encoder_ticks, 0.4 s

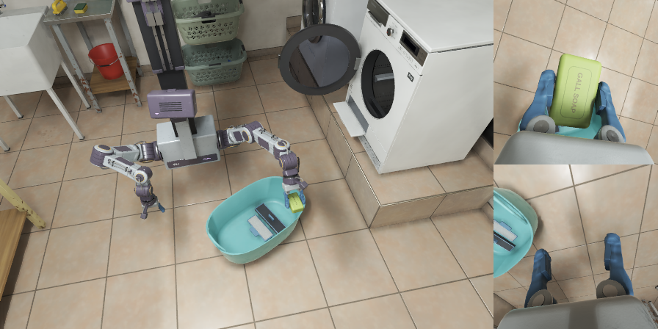R joints 145 39 50 123 69 -33 -15, 324 -218 538, -1 -2 -100, 1 -100 2, 72. L joints 143 18 -17 44 -18 -62 -3, 559 407 747, 56 4 -83, 6 -100 -1, 52. Torso joints 305. Base. Camera 1252 121 1868, -64 9 -76, 20 98 -5
3697,2491,2622,3447,2834,1667,1875,72,3676,2248,1856,2548,1838,1339,2016,52,305,0,0,2048

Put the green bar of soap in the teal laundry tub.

3696,2492,2621,3449,2833,1669,1876,72,3782,2183,1777,2853,1791,1528,1982,43,305,0,0,2048
